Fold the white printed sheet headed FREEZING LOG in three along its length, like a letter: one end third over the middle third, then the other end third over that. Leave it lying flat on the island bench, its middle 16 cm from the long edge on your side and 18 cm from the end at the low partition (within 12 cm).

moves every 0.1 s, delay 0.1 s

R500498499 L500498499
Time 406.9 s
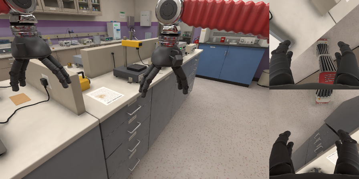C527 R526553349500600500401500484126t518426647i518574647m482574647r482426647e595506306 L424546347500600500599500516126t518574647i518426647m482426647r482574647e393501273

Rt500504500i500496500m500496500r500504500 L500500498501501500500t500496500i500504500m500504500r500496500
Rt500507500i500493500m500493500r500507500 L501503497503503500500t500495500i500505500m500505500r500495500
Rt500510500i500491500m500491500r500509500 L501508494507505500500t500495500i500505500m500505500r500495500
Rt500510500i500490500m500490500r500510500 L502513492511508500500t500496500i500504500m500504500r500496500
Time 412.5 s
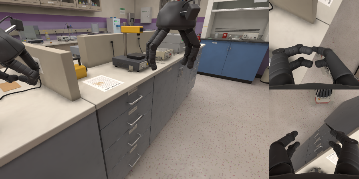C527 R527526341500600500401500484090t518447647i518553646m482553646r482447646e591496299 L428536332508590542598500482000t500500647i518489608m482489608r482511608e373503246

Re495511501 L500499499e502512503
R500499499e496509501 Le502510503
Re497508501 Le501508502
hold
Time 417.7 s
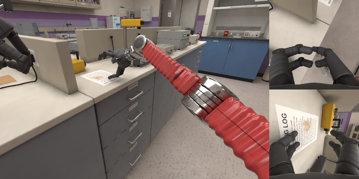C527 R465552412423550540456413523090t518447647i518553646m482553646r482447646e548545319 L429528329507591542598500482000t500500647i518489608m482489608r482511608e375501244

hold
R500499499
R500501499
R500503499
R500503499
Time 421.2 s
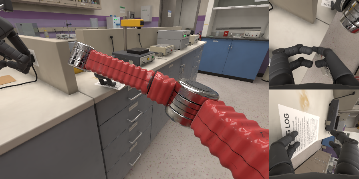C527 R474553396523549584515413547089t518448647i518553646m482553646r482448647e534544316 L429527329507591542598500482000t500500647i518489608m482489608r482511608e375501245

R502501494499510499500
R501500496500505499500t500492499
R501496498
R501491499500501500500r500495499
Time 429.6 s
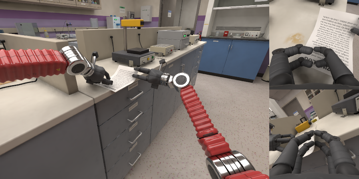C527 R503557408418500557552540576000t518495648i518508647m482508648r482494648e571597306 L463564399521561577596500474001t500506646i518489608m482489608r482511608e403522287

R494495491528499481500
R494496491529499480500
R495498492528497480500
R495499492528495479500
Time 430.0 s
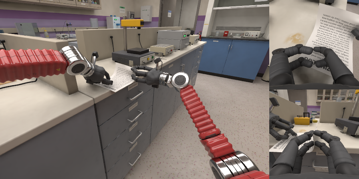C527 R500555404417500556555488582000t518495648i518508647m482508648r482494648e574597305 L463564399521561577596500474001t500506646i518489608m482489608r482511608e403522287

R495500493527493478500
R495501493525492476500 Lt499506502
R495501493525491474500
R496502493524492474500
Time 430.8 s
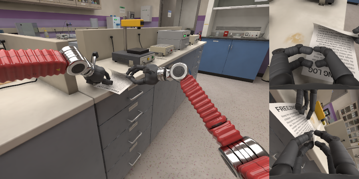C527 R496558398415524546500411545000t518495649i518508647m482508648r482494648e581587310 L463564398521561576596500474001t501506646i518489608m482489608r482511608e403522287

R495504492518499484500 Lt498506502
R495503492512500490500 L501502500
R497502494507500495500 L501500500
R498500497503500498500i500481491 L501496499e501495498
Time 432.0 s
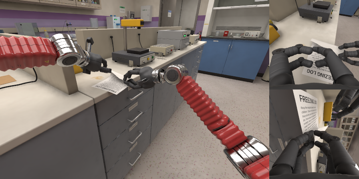C527 R493561394421531554474405518000t518494649i518506646m482508648r482494648e584586309 L463546396523546586596500474000t500501647i518489608m482489608r482511608e398516282

L500494499502500499500
R500499499501500500500
hold
hold
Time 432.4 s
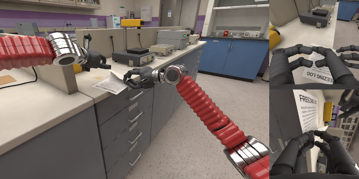C527 R493561394421531554474405517000t518494649i518506646m482508648r482494648e584587309 L463542396524541588596500473000t501500647i518489608m482489608r482511608e397516281

hold
L503499503
R500498498 L507499510e513497507
R499497498 L513499519e523499514
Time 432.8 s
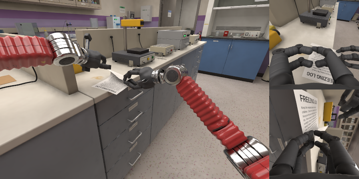C527 R493561394422531554474405517000t518494649i518506646m482508648r482494648e584587309 L464542397524541588596500473000t501500647i518489608m482489608r482511608e397516281

R499497497 L516498525
R497497496 L517501526
R498498496 L515504523
R498497496 L510510515
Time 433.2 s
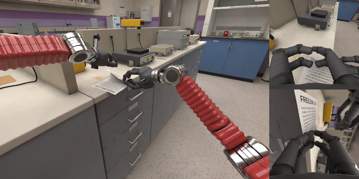C527 R493561393422531554474405517000t518494649i518506646m482508648r482494648e584587309 L470543407525541588596500473000t501500647i518489608m482489608r482511608e408517288

L504515506
L500519500
L499521497
L498521497
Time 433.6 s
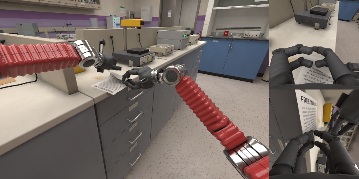C527 R492561392422531554474405517000t518494649i518506646m482508648r482494648e584587309 L473550411525541588596500473000t501500647i518489608m482489608r482511608e413522291

L498519497
L499513497
L500507498
L500503498
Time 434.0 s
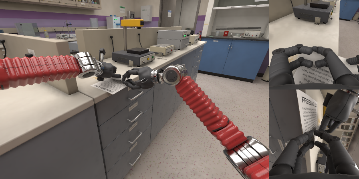C527 R492561392422531554474405517000t518494649i518506646m482508648r482494648e584587309 L472558410525541588596500473000t501500647i518489608m482489608r482511608e410526292

L500500499
hold
hold
L500500499
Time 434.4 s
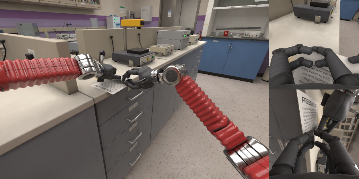C527 R492561392422531554474405517000t518494649i518506646m482508648r482494648e584587309 L472560410525541588596500473000t501500647i518489608m482489608r482511608e410527292

L500503499
L500506499
L500507499e500504501
L500506499e501501501
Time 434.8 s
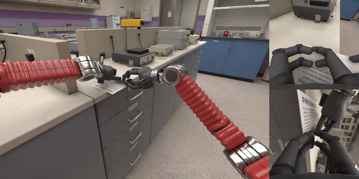C527 R492561392422531554474405517000t518494649i518506646m482508648r482494648e584587309 L472562410525541588596500473000t501500647i518489608m482489608r482511608e410528292

L500504499
L500502499
hold
hold
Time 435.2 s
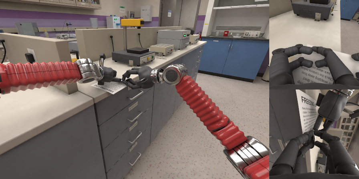C527 R492560392422531554474405517000t518494649i518506646m482508648r482494648e584587309 L472563410525541588596500473000t501500647i518489608m482489608r482511608e410528292

Lm500500501
hold
hold
hold
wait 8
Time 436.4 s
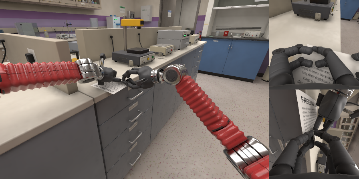C527 R492560392422531554474405517000t518494649i518506646m482508648r482494648e584587309 L472563410525541588596500473000t501500647i518489608m482489608r482511608e410528292

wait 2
Lm500499500
Rt501513492i500485493m500483491r500517491
Rt501503496i500496498m500494496r500505496
Rt500494497i500506500m500505498r500494498
Rt500492498i500510501m500507499r500492499
Rt500493499i500511501m500508500r500491500
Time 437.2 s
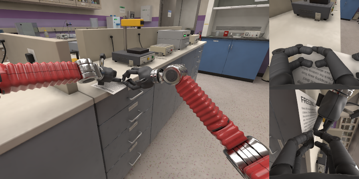C527 R492560392421531554474405517002t518490646i518508646m482509646r482492646e584587309 L472563410525541588596500473000t501500647i518489608m482489608r482511608e410528292

Ri500506501m500505501r500494500
Rt500499500i500502500r500498500
hold
R502498498t500501499i500497499m500498499r500502499
R505498496t500505498i500492497m500493497r500507497 Lm500500501
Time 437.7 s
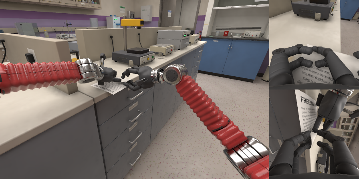C527 R492560392421531554474405517015t518484646i518515646m482515647r482485646e584587309 L472563410525541588596500473000t501500647i518489608m482489608r482511608e410528292

R509498492t500508497i500488495m500488495r500512495
R513497489t500509497i500487495m500486495r500513495
R515495489497501503500t500505498i500492497m500492497r500508497e515500493
R514493490492502507500t500494503i500510504m500508504r500492504
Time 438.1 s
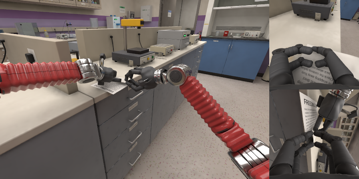C527 R496560389422531554474405517000t518492644i518505642m482506643r482494643e588588307 L472563410525541588596500473000t501500647i518489608m482489608r482511608e410528292

R510488492485503513500t500493503m500509504r500491504
R505485495478505519500m500508503
R503482498474507523500
R502481500473507524500
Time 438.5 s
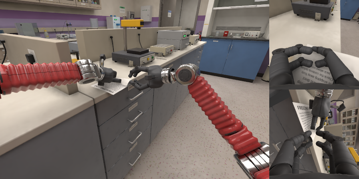C527 R500556386419527552494408539012t518486646i518514646m482514647r482486646e590589306 L472564410525541588596500473000t501500647i518489608m482489609r482511608e410528292

R497485508473507524500
R489490519474507524500
R481495532476507523500 Lm500500499
R475499542477506521500
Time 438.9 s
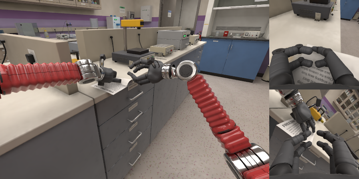C527 R498550390416519551529435571014t518485647i518515646m482515647r482485647e582591307 L472564410525541588596500473000t501500647i518489608m482489609r482511608e410528292

R471502547478506520500
R471503548478507521500
R473505544480507519500
R476509537483505515500
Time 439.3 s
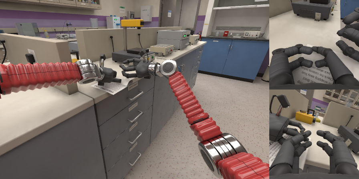C527 R487550410416510553550476583014t518485647i518515646m482515647r482485647e563585313 L472564410525541588596500473000t501500647i518489608m482489608r482511608e410528292

R483513526489504509500
R490517514496503504500 Lm500500501
R495516506
R497514502500501500500
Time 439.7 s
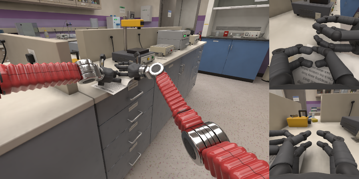C527 R479556422417507556556499583014t518485647i518515646m482515647r482485647e551578315 L472564410525541588596500473000t501500647i518489608m482489608r482511608e410528292

R499509500
R500505500 L500500500
R500502500 L500499500
L500497500
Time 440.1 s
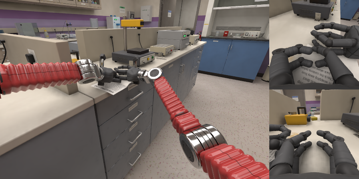C527 R478561423418507556557500582014t518485647i518515646m482515647r482485647e550579314 L472564410525541588596500473000t501500647i518489608m482489608r482511608e410528292

R500499500 L499493500
R500497500 L499487499
R500493499 L497478493
R501488499t500499500i500501500m500501500 L495471486499500500500
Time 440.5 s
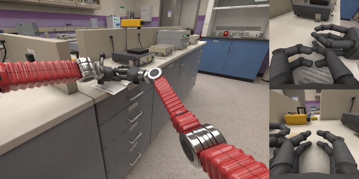C527 R478561423418507556557500582014t518485647i518515646m482515647r482485647e550579314 L472561410525541588596500473000t501500647i518489608m482489609r482511608e410527292

R500483498501499499500t500496500i500504500m500504500r500496500 L492468473497500501500
R500480498501499498500t500493500i500508500m500508500r500492500 L490470460495500502500
R500480495506496494500t500490500i500510500m500510500r500490500 L489472453494500502500
R500481492512492488500t500489500i500511500m500511500r500489500 L489474449493500502500e475472471
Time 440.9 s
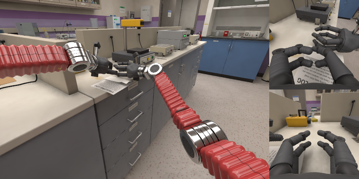C527 R478555423417508556556498583022t518481647i518518646m482518647r482481647e550575315 L468549399524545586596500473000t501500647i518489608m482489609r482511608e402518285

R500485489518488482500t500489500i500512500m500511500r500489500 L489475447491500502500
R499486486522485477500t500489500i500512500m500512500r500488500 L488474445491500503500
R499489485524484474500t500489500i500512500m500512500r500488500 L486475445491500503500
R498489484525484474500t500490500i500511500m500511500r500489500 L484478448490500503500
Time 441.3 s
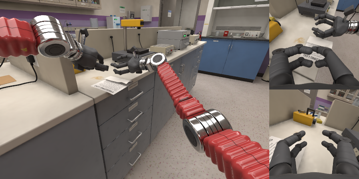C527 R477549418412517545537465586049t518467647i518532646m482532647r482468647e552566318 L463539377522554581596500474000t501500647i518489608m482489609r482511608e392507272

R498489485524483474500 L477482452487499503500e482487470
R498489485524483474500 L467487453484498504500e482490469
R498488484525483474500 L459491453482497504500e482496472
R498490484525484474500 L456494455480497504500e483499474
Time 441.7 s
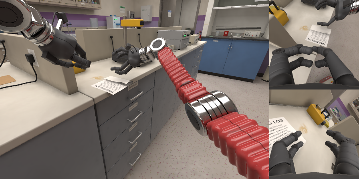C527 R476545411413537532495428569069t518457647i518542646m482542647r482458647e552553320 L453532355518568571597500475000t501500647i518489608m482489609r482511608e383501258

R498490485523485475500 L458494459481497504500
R498492486521485476500 L460495462482497505500
R498497489516488482500 L468496469485497504500
R499505492510493489500 L477497478489498503500
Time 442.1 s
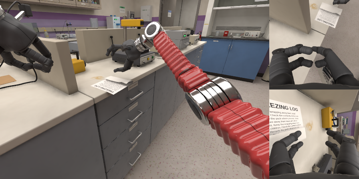C527 R476542405423557530453419535070t518457647i518543646m482543647r482457647e550544320 L435530336511586550598499480000t501500647i518489608m482489609r482511608e376502247

R500509496505497495500 L488498488494499502500
R500507499
R500503499
hold
